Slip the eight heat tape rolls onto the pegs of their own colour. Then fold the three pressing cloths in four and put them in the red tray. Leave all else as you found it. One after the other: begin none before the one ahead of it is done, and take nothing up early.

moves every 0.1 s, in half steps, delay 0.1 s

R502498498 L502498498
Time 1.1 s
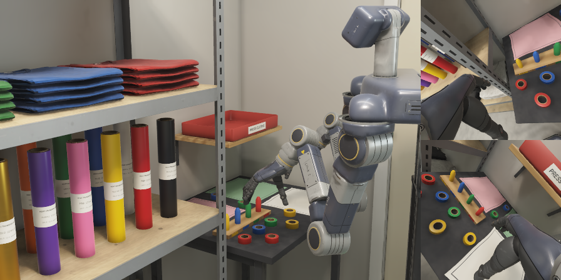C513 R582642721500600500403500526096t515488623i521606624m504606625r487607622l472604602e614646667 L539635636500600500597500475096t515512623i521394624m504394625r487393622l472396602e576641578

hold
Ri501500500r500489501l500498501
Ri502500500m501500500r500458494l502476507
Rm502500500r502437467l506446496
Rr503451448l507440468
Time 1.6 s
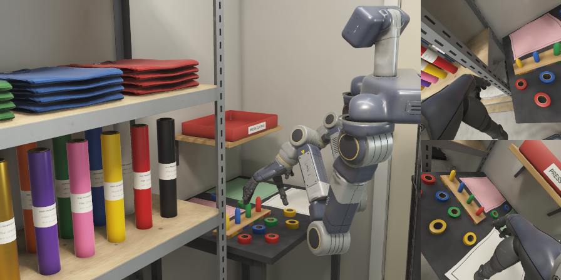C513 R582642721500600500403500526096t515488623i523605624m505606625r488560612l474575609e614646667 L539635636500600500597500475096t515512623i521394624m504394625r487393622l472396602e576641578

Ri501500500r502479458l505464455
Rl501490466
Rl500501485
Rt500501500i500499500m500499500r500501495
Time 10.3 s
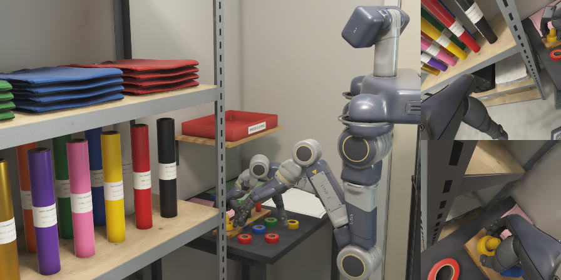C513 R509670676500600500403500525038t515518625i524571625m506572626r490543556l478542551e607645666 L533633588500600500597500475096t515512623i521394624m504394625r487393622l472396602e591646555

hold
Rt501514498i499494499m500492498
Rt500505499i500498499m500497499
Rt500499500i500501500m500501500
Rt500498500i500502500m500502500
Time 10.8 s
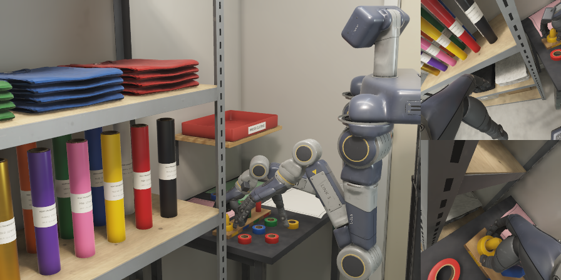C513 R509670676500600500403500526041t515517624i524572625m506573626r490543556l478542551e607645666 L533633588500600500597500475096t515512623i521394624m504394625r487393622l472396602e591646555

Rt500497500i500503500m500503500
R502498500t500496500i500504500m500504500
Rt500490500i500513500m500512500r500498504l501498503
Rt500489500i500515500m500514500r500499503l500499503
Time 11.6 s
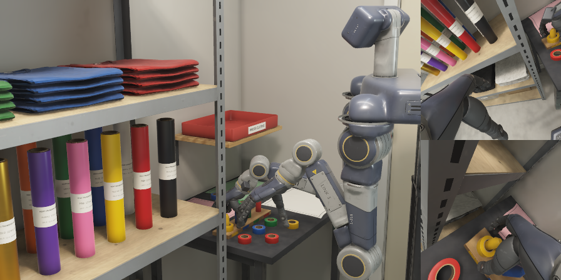C513 R509670676500600500403500526070t515504625i524589626m506590626r490541563l478540556e607645666 L533633588500600500597500475096t515512623i521394624m504394625r487393622l472396602e591646555

Rr500500502
Rr500500502
Rr500500502l501500502
R502496500t500503500i500497500m501497500r500499502
R502478500t500504500i499499500m501498499r500499500
R502458500t500502500i500498500m500497500r500499500
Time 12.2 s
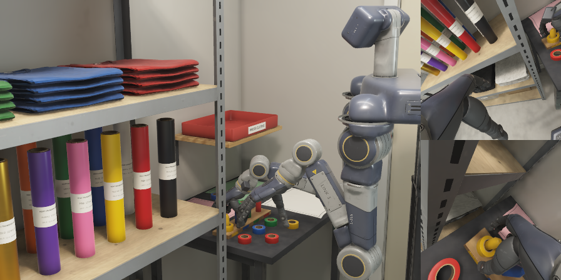C513 R509668676500600500403500526066t515506625i524588626m506588626r490540566l479539559e607645666 L533633588500600500597500475096t515512623i521394624m504394625r487393622l472396602e591646555

R504438496t500504500i500498500m500498500
R509428489t501511500i500494500m500494500r500501498l500500498
R524442470t500502500i500499500m500498500r500501500l500499500
R539466450t500496500m500501500r500500501l500500501
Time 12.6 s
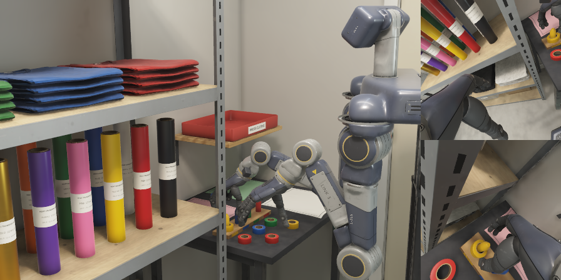C513 R511655674500600500403500526055t516513625i524584626m506583625r490541565l479539558e603644668 L533633588500600500597500475096t515512623i521394624m504394625r487393622l472396602e591646555

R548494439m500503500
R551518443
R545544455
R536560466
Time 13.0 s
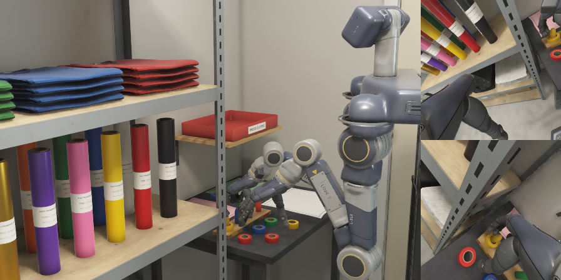C513 R521658662500600500403500526063t515507625i524586626m506586625r490540566l479539560e614646661 L533633588500600500597500475096t515512623i521394624m504394625r487393622l472396602e591646555

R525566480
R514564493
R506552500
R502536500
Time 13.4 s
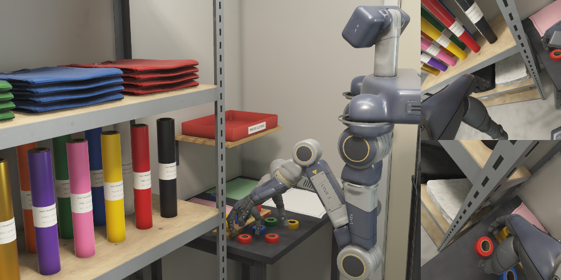C513 R524672659500600500403500525064t515507625i524586626m506586625r490540566l479539560e623646656 L533633588500600500597500475096t515512623i521394624m504394625r487393622l472396602e591646555

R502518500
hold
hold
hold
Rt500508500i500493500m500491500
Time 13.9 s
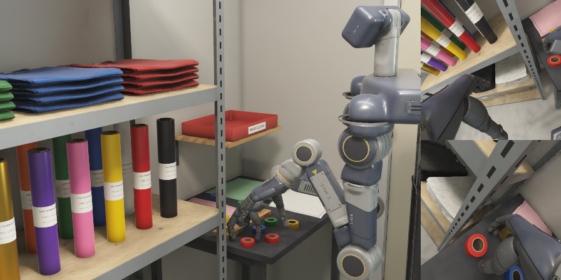C513 R524674659500600500403500526064t515507625i524586626m506586625r490540566l479539560e624646656 L533633588500600500597500475096t515512623i521394624m504394625r487393622l472396602e591646555

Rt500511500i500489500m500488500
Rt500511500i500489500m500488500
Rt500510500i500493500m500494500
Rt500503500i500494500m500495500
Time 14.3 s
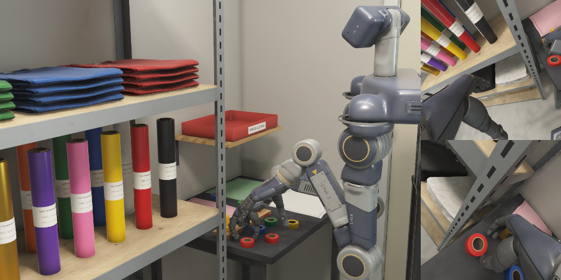C513 R524674659500600500403500526039t515519625i524574626m506573626r490540566l479539560e624646656 L533633588500600500597500475096t515512623i521394624m504394625r487393622l472396602e591646555

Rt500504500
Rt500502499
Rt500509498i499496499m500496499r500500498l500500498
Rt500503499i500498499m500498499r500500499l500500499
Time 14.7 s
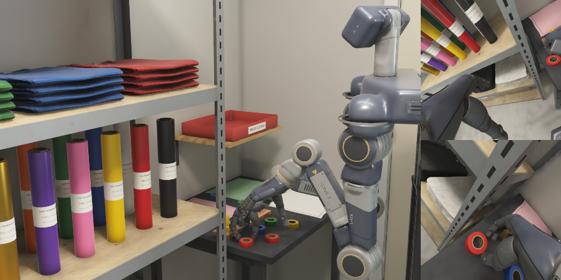C513 R524674659500600500403500525029t515524624i524569625m506569625r490540566l478539559e624646656 L533633588500600500597500475096t515512623i521394624m504394625r487393622l472396602e591646555

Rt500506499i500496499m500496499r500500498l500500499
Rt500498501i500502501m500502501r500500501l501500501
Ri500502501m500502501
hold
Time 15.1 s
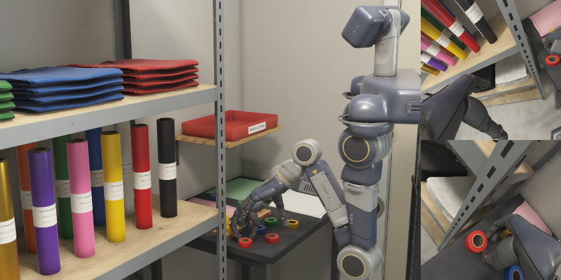C513 R524674659500600500403500525027t515526624i524569626m506569625r490540566l479539559e624646656 L533633588500600500597500475096t515512623i521394624m504394625r487393622l472396602e591646555

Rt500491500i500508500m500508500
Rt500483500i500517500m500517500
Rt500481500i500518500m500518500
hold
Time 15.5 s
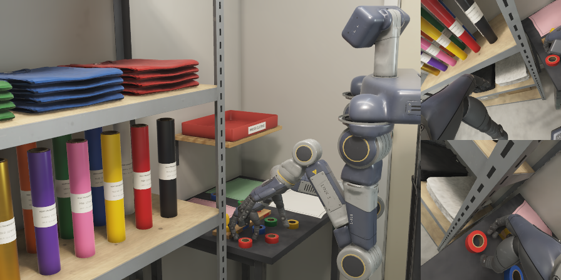C513 R524674659500600500403500526059t515510624i524584626m506584626r490540566l479539560e624646656 L533633588500600500597500475096t515512623i521394624m504394625r487393622l472396602e591646555

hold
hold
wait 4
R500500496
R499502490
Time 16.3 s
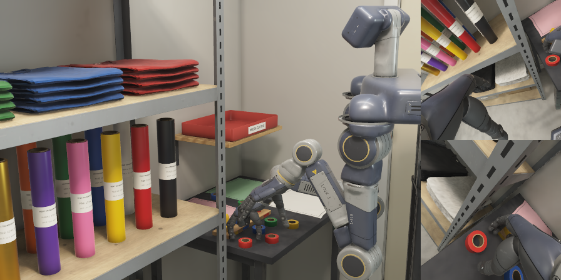C513 R524674659500600500403500526069t515504624i524589626m506589626r490540566l479539560e624646656 L533633588500600500597500475096t515512623i521394624m504394625r487393622l472396602e591646555

R499504482
R496504474
R496502474
R497500478
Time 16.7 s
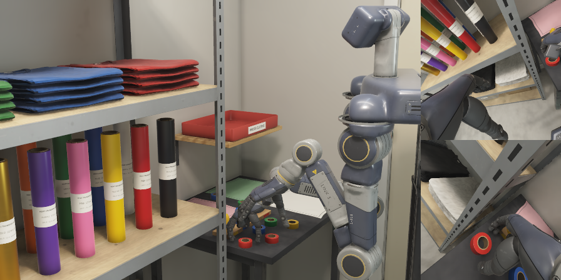C513 R523675655500600500403500525069t515504624i524589626m506589626r490540566l479539560e623646657 L533633588500600500597500475096t515512623i521394624m504394625r487393622l472396602e591646555

R499500486
hold
R502500498
hold
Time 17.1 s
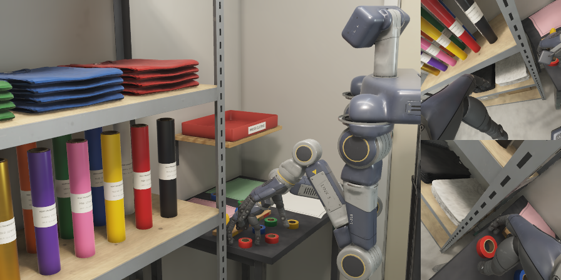C513 R523675652500600500403500526069t515504624i524589626m506589626r490540566l479539560e623646657 L533633588500600500597500475096t515512623i521394624m504394625r487393622l472396602e591646555

hold
Rt500509500i500493500m500492500
Rt500513500i500490500m500488500
Rt500512500i500490500m500488500
Rt500511500i500489500m500488500
Rt500509500i500495500m500494500
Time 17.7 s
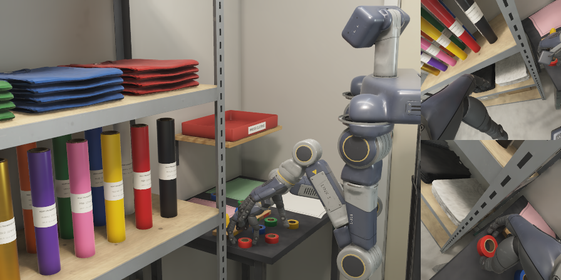C513 R523675652500600500403500525045t515517624i524578626m506576626r490540566l479539560e623646657 L533633588500600500597500475096t515512623i521394624m504394625r487393622l472396602e591646555

Rt500497500i500494500m500499500
Rt500502499i500497499m500497498
Rt501510498i499494499m500494498r500500498l500500498
Rt502519496i499493498m500492497r500500497
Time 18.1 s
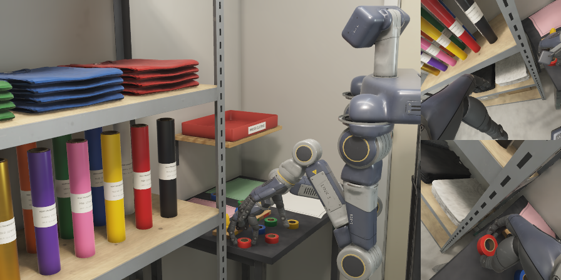C513 R523675652500600500403500526041t515516624i524573626m506573625r490540566l479539560e623646657 L533633588500600500597500475096t515512623i521394624m504394625r487393622l472396602e591646555

Rr500500497l500500497
Rt501518497i499491499m499491498r500500497
R502488500r500500497l501501498
R502468500i499491498r500500497l501501498
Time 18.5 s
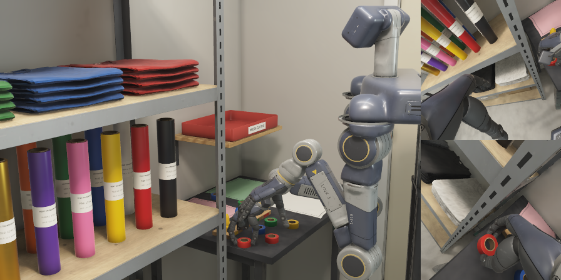C513 R523675652500600500403500526039t515519624i524573626m506572625r490540562l479540556e622646657 L533633588500600500597500475096t515512623i521394624m504394625r487393622l472396602e591646555

R502444504i499491498r500500497l500501498
R505424512
R514420527r500501497l500500498
R525428547
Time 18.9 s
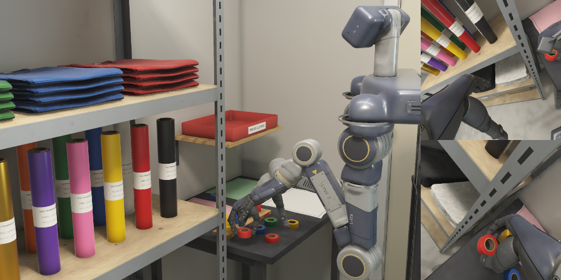C513 R524662654500600500403500525039t515518624i524573626m506572625r490540559l479541554e617646660 L533633588500600500597500475096t515512623i521394624m504394625r487393622l472396602e591646555

R530444564l500501498
R527460577
R523476585t500518496r499501499l500501499
R519490589
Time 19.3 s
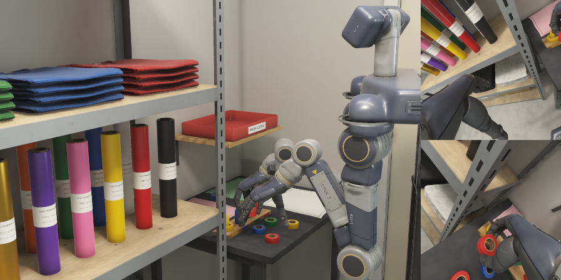C513 R529651669500600500403500525039t515518624i524573626m506572625r490541557l478542552e617646660 L533633588500600500597500475096t515512623i521394624m504394625r487393622l472396602e591646555

R517498589
R517502585r500502499l500500499
R519502585
R519502589
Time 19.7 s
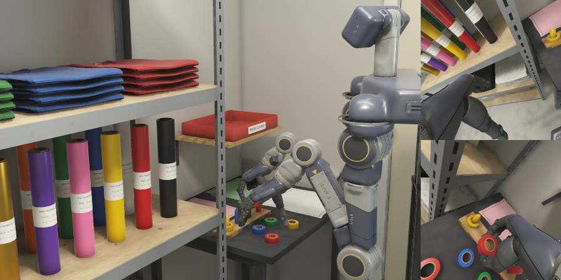C513 R533651688500600500403500525039t515519624i524573626m505572625r490543556l478542551e615646660 L533633588500600500597500475096t515512623i521394624m504394625r487393622l472396602e591646555

R520504593
R520504591
R517504585
R515508575e488496531
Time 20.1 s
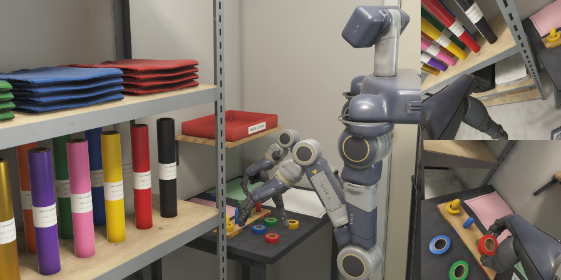C513 R537652708500600500403500525039t515519624i524573626m505572625r490543555l478542551e611646666 L533633588500600500597500475096t515512623i521394624m504394625r487393622l472396602e591646555

R512512559
R511514543
R508512526
hold
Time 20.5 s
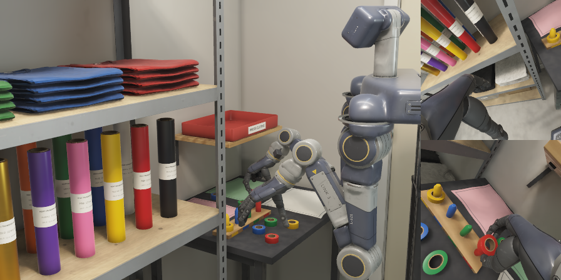C513 R540655720500600500403500525039t515519624i524573626m505572625r490543555l478542551e610645669 L533633589500600500597500475096t515512623i521394624m504394625r487393622l472396602e591646555

hold
R502498498
hold
R502502500
R504510500
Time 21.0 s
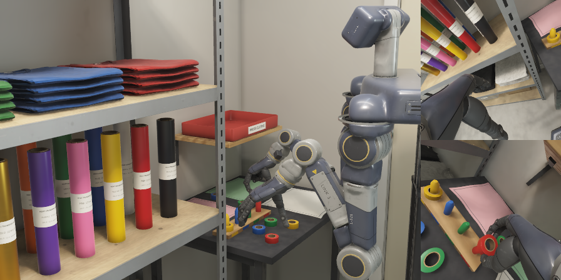C513 R540656720500600500403500525039t515519624i524573626m505572625r490543555l478542551e610645669 L533633588500600500597500475096t515512623i521394624m504394625r487393622l472396602e591646555

R504522498
R502532496
R502536498
R504538500
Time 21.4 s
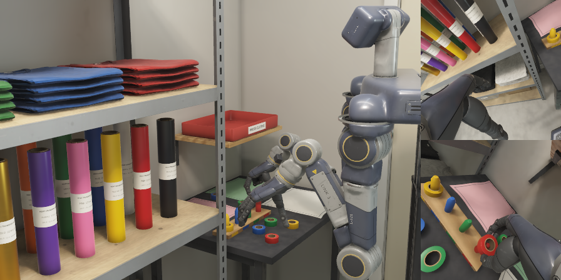C513 R540661720500600500403500525039t515519624i524573626m505572625r490543555l478542551e612646666 L533633588500600500597500475096t515512623i521394624m504394625r487393622l472396602e591646555

R504534500
R502530498
R502524498
R502518498
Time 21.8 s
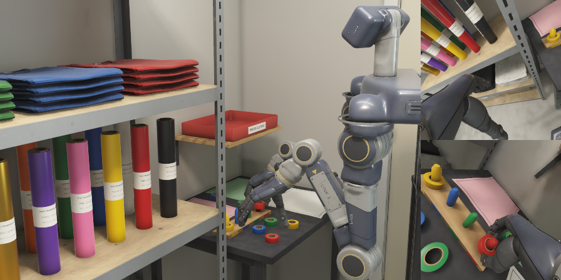C513 R541669720500600500403500526039t514519624i524573626m505572625r490543555l478542551e614646663 L533633588500600500597500475096t515512623i521394624m504394625r487393622l472396602e591646555

R504512498
hold
hold
R502498498
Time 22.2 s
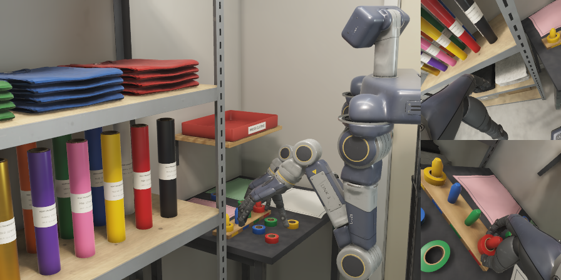C513 R541671720500600500403500526039t514519624i524573626m505573625r490543555l478542551e614646663 L533633588500600500597500475096t515512623i521394624m504394625r487393622l472396602e591646555

hold
Rt501509499i499495499m501495499
Rt501500500i500499500m500499500
Rt500498500i500501500m500501500
Rt500497500i500503500m499503500
Rt500497500i500504500m500504500
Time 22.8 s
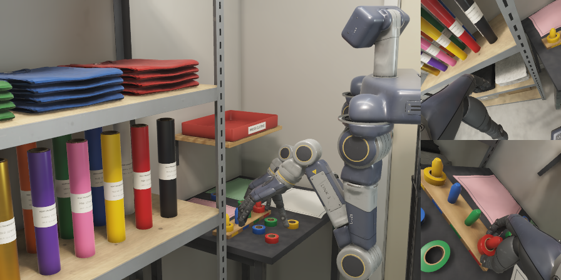C513 R541671720500600500403500525043t514517624i524575626m505575626r490543555l478542551e614646663 L533633588500600500597500475096t515512623i521394624m504394625r487393622l472396602e591646555

Rt500493500i500508500m500509500r500499502l500499501
Rt500488500i500513500m501513500r500496504l501497503
Rr500499505l500499504
Rt501495500r500499503l501499503
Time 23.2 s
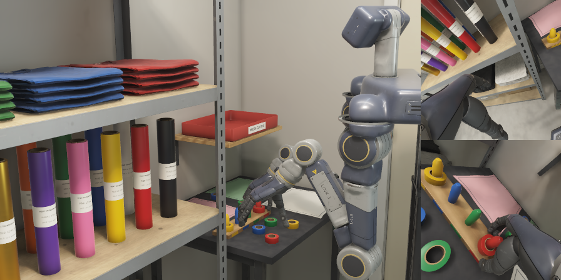C513 R541671720500600500403500526067t514506624i524588626m506588626r490541559l478540553e614646663 L533633588500600500597500475096t515512623i521394624m504394625r487393622l472396602e591646555

Rm500502499r500501504l501500505
Rr500500504
Rl500500504
Rr500500502
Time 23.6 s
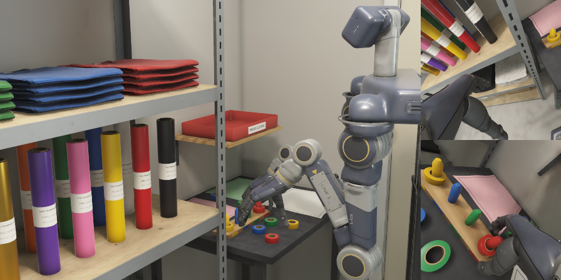C513 R541671720500600500403500526070t515505624i524589626m506589625r490541564l479539559e614646663 L533633588500600500597500475096t515512623i521394624m504394625r487393622l472396602e591646555

hold
Rr500499501
R502490498t500499500i500501500m500501500r500499501
R502474498
R502452498t500499500
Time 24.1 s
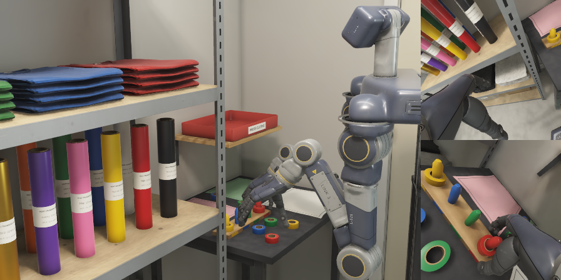C513 R541668720500600500403500526071t515504624i524590626m506590625r490540566l478539560e614646663 L533633588500600500597500475096t515512623i521394624m504394625r487393622l472396602e591646555

R500430500
R493428514
R482446539
R475470558
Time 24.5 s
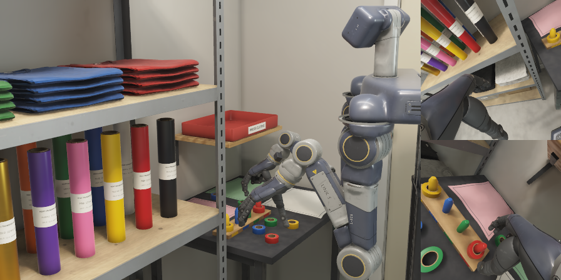C513 R539655724500600500403500526071t515504624i524590626m506590625r490540566l478539560e608644672 L533633588500600500597500475096t515512623i521394624m504394625r487393622l472396602e591646555

R470492564
R466508564
R466520562
R469530554
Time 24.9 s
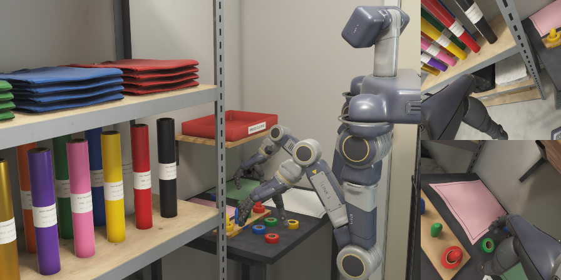C513 R532656738501600499403501525071t515504624i524590626m506590625r490540566l478539560e601640683 L533633589500600500597500475096t515512623i521394624m504394625r487393622l472396602e591646555

R474536540
R482536525
R491534515
R496524506
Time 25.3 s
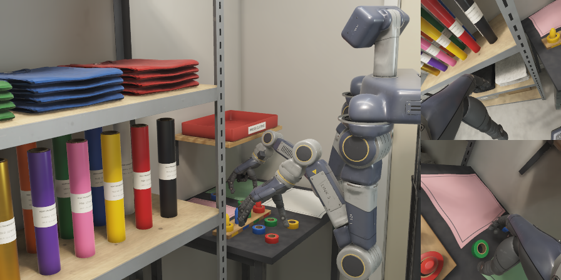C513 R527664745501600499403501525071t515504624i524590626m506590625r490540566l478539560e599638686 L533633589500600500597500475096t515512623i521394624m504394625r487393622l472396602e591646555

R500510500
hold
hold
hold
R502506500
